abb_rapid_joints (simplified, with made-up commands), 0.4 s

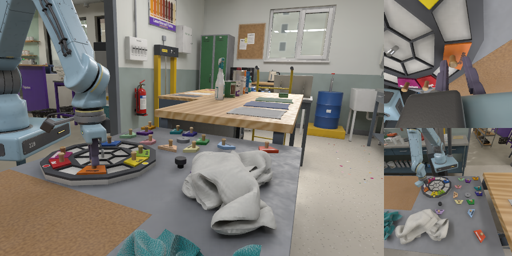R joints 34 41 3 110 -13 34 -68, 480 -253 52, 1 0 -100, 52 -85 1, 25. Torso joints 531. Base. Camera 734 -825 268, -2 97 -23, 100 3 3
MoveAbsJ [33.5,40.6,3.3,109.5,-12.7,33.9,-67.7], v10, fine, tool0;
g_MoveTo 24.8;
Set_torso [530.8];
Set_base [0.0,0.0,0.0];

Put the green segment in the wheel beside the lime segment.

MoveAbsJ [28.7,38.0,3.5,106.9,-13.4,40.4,-65.3], v150, fine, tool0;
